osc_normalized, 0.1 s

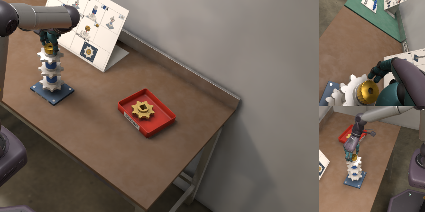R 506 138 241, 0 -1 -100, 31 95 -1, 55, tips 15 12 125, 24 81 125, 6 82 126, -10 40 66, -22 39 59. Camera -409 -765 1320, 63 28 -73, 54 -83 15

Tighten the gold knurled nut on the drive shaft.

[-0.005, 0.001, -0.004, 0.008, 0.009, 0.264, -0.15, 0.000, 0.000, 0.000, 0.000, 0.000, 0.000, 0.000, 0.000, 0.000, 0.000, 0.000, 0.000, 0.000, 0.000, 0.000]
